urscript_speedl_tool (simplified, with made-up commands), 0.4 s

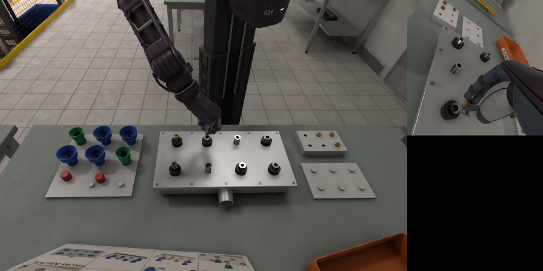R 25 454 440, 1 100 0, 92 -1 -40, 7, tips 12 28 105, 20 47 106, 5 49 105, -9 35 47, -18 35 43. Base. Camera 583, 2 74 67, 100 -3 0

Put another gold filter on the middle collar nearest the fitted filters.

speedl(in_tool([0.007, -0.002, 0.016, -0.05, 0.02, 0.00]), a=5)
rq_move(255)
set_thumb([0.000, 0.000, 0.000])
set_index([0.000, 0.000, 0.000])
set_middle([0.000, 0.000, 0.000])
set_ring([0.000, 0.000, 0.000])
set_little([0.000, 0.000, 0.000])
set_base([0.000, 0.000, 0.000])
